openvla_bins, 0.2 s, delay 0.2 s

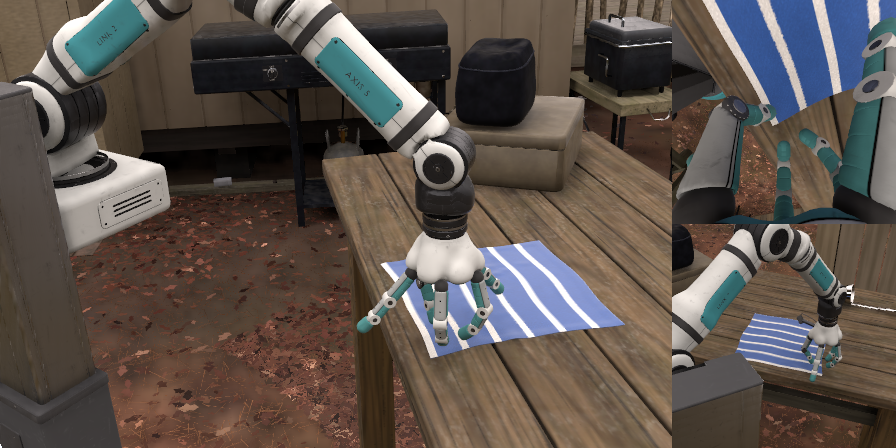R 155 145 1079, 6 91 41, 38 36 -85, 41, tips 0 -29 146, 112 -36 130, 16 23 145, -17 22 145, -110 -36 131. Camera 627, -6 -91 -41

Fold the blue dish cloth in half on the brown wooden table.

128 132 128 127 140 133 73 128 128 128 128 128 128 128 128 128 128 128 128 129 129 129
